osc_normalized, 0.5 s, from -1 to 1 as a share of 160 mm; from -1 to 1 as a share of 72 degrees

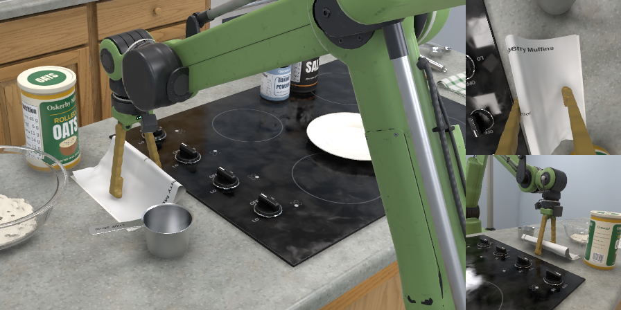R 791 -35 18, 0 -4 -100, 1 100 -4, 75. Camera -144 594 732, 63 -59 -50, -66 -75 5

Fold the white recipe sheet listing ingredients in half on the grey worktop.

[-0.002, 0.009, 0.020, -0.076, 0.001, -0.001, -0.80]
